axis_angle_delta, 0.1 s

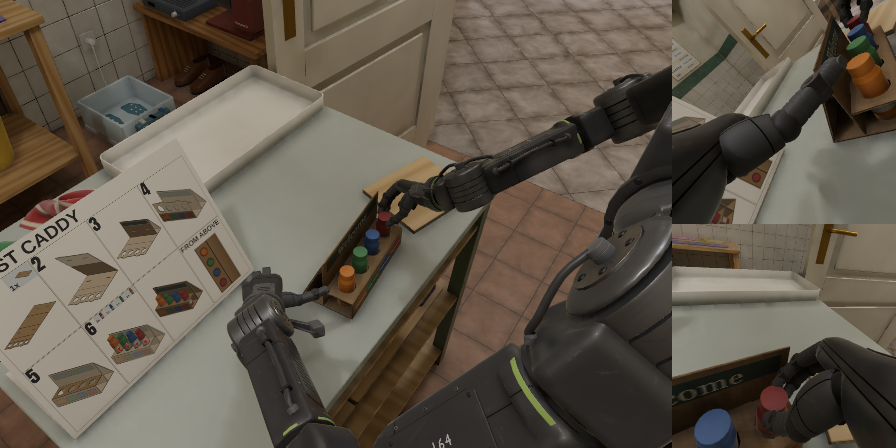R 486 -168 93, 34 41 -85, 76 -65 0, 19, tips 12 22 104, 20 55 105, 6 53 105, -9 36 47, -19 35 43. L 525 124 80, 17 -18 -97, -67 70 -24, 38, tips 98 -39 41, 22 -87 105, 4 -93 105, -11 -94 101, -28 -77 91. Base. Camera 128 490 838, 41 -56 -72, -80 -60 1

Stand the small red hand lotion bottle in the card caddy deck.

right position: 0.0 0.0 -0.4; rotation: 0.09 0.65 -0.75 0.1; gripper: 0.4; thumb: 0.2 2.4 -0.8; index: -0.2 -1.3 -0.4; middle: -0.1 -1.0 -0.4; ring: 0.0 0.0 0.0; little: 0.0 0.0 0.0
left position: 0.0 0.0 0.0; gripper: 3.8; thumb: 0.0 0.0 0.0; index: 0.1 -0.1 -0.1; middle: 0.0 0.0 0.0; ring: 0.0 -0.1 0.0; little: 0.0 -0.1 0.0
base: 0.0 0.0 0.0
